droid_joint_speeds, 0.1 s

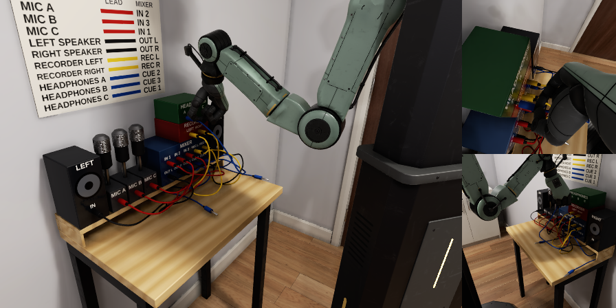R joints -48 7 119 -19 -110 108, 445 328 260, 12 55 -83, 50 -76 -43, 0, tips 21 45 129, 25 64 132, 8 54 76, -14 51 67. Torso joints 789. Base. Camera -464 469 539, 88 -25 -39, -27 -96 2

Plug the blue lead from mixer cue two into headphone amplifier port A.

[-0.01, 0.02, -0.07, -0.05, 0.16, 0.10, 1.00, 0.000, 0.000, 0.000, 0.000, 0.000, 0.000, 0.000, 0.000, 0.000, 0.000, 0.000, 0.000, 0.000, 0.000, 0.000, 0.00]
